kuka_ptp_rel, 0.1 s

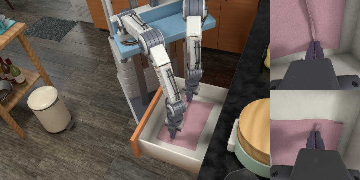R joints -4 68 78 -8 40 55, 765 -174 722, -10 -9 -99, -71 -70 13, 2. L joints -27 58 109 17 21 -35, 597 -5 723, -16 -4 -99, -70 -70 14, 2. Torso joints 696. Camera 1457 -400 1889, -67 9 -74, 31 94 -16

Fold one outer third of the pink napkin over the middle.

R: PTP_REL {A1 0.33, A2 -0.27, A3 0.63, A4 1.17, A5 -1.53, A6 -1.23}
R: GRIP(16.7)
L: PTP_REL {A1 -0.64, A2 -0.27, A3 0.64, A4 -3.84, A5 -1.21, A6 4.36}
L: GRIP(16.7)
